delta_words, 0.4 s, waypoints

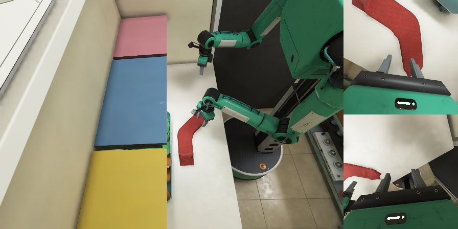R 128 826 788, 0 100 -1, 39 1 92, 60. L 100 932 488, -17 98 -10, -40 2 92, 51. Base. Camera 1027, -7 86 50, 100 8 0

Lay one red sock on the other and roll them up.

R right 0 tipaway 0 close 1 L right 28 down 23 away 58 tipnear 2 ccw 10 tipleft 6 close 6 B500500500
